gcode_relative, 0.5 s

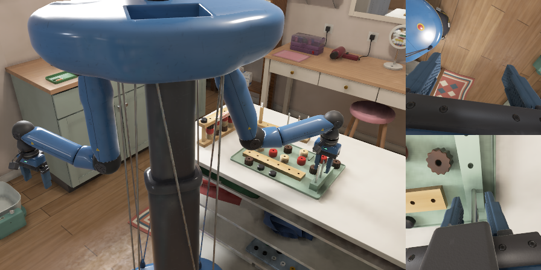R 31 -650 886, 0 0 -100, -77 -64 0, 36. L 219 472 882, 0 0 -100, 64 77 0, 94. Base. Camera -1007 152 1768, 82 -23 -52, -26 -97 2

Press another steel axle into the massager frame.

T1 G91 G1 X0.0 Y0.0 Z0.0 A0.0 B0.0 C0.0 S0.0
